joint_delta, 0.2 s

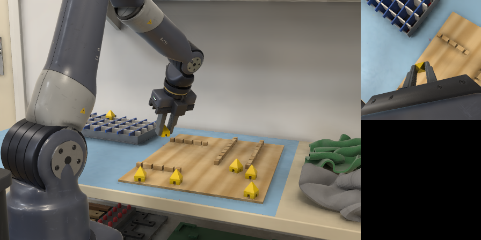R joints 17 27 94 29 54 -85, 512 -46 875, 26 33 -91, 79 -62 0, 23. Torso joints 382. Base. Camera -534 -448 1171, 92 31 -23, 33 -94 2

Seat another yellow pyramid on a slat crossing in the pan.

R456532452494513514492 B500500500
